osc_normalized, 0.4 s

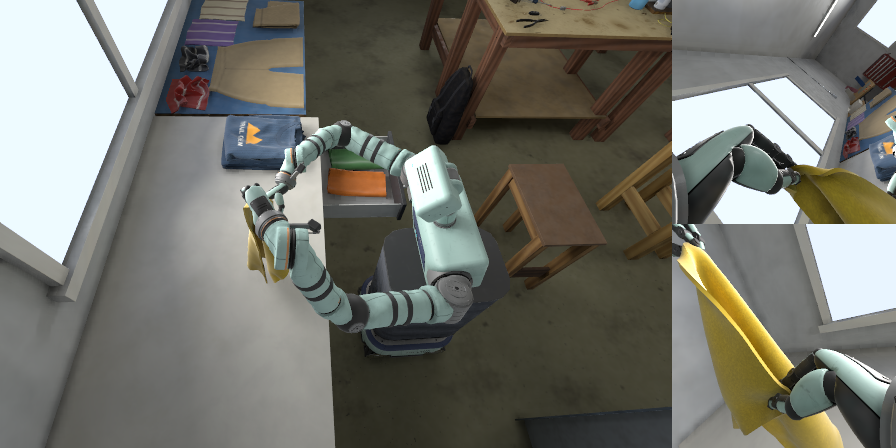R 599 -10 1100, -19 91 -38, 98 21 1, 0, tips 13 31 105, 17 40 105, 3 39 106. L 631 64 1313, 34 -56 -75, -42 63 -66, 0, tips 14 -32 105, 18 -43 106, 4 -39 105. Base. Camera 514 521 1932, -9 -53 -85, -100 7 6

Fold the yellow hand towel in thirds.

[-0.079, -0.115, 0.132, -0.227, -0.086, -0.080, 1.00, 0.000, 0.000, 0.000, 0.000, 0.000, 0.000, 0.000, 0.000, 0.000, -0.097, 0.086, 0.051, 0.036, 0.049, 0.188, 1.00, 0.000, 0.000, 0.000, 0.000, 0.000, 0.000, 0.000, 0.000, 0.000, 0.000, 0.000, 0.000]
